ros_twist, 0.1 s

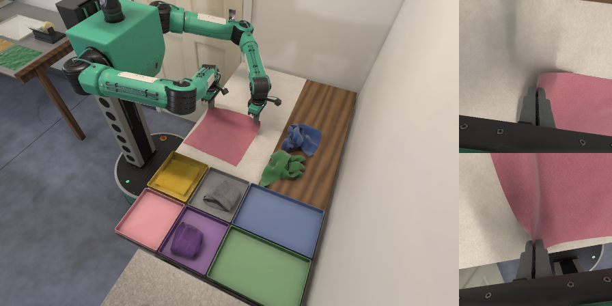R 394 131 57, 0 0 -100, -2 -100 0, 2. L 639 133 61, 0 0 -100, -7 -100 0, 2. Base. Camera 925 -778 1013, -26 56 -79, 90 43 0

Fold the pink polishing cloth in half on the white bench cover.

right_twist: {linear: {x: 0.005, y: -0.026, z: 0.099}, angular: {x: 0.00, y: 0.00, z: 0.00}}
right_gripper: {position: 0.000}
left_twist: {linear: {x: -0.003, y: -0.053, z: 0.100}, angular: {x: 0.00, y: 0.00, z: 0.00}}
left_gripper: {position: 0.001}
cmd_vel: {linear: {x: 0.000, y: 0.000}, angular: {z: 0.00}}
